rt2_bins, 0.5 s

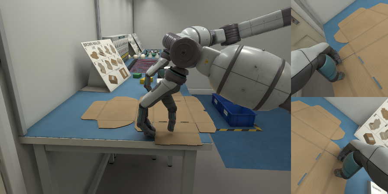R 869 -167 27, -21 -1 -98, 98 2 -21, 40, tips 22 28 154, 29 88 155, 6 89 155. L 859 243 26, -21 -1 -98, -98 -4 21, 39, tips 21 -28 154, 30 -87 154, 6 -88 155. Base. Camera 870 829 332, 6 -94 -32, -100 -7 0

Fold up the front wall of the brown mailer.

0 121 126 128 128 129 123 169 128 128 128 128 128 128 128 127 128 127 127 128 128 129 125 167 128 128 128 128 127 128 128 128 128 128 128 128
